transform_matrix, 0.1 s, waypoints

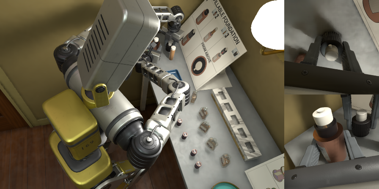R 531 246 38, 86 45 -26, 46 -89 0, 45. L 606 209 26, 0 0 -100, 20 -98 0, 38. Base. Camera -140 -389 943, 38 40 -83, 78 -63 5
right matrix: 0.232 0.463 0.855 0.531 0.118 -0.886 0.448 0.246 0.965 -0.003 -0.260 0.038; gripper: 0.045
left matrix: 0.980 0.199 0.001 0.606 0.199 -0.980 -0.001 0.209 0.001 0.001 -1.000 0.026; gripper: 0.038
base: 0.000 0.000 0.000

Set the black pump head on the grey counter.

right matrix: 0.233 0.464 0.855 0.531 0.118 -0.886 0.448 0.245 0.965 -0.003 -0.261 0.038; gripper: 0.035
left matrix: 0.980 0.200 0.000 0.606 0.200 -0.980 0.000 0.209 0.000 0.000 -1.000 0.026; gripper: 0.056
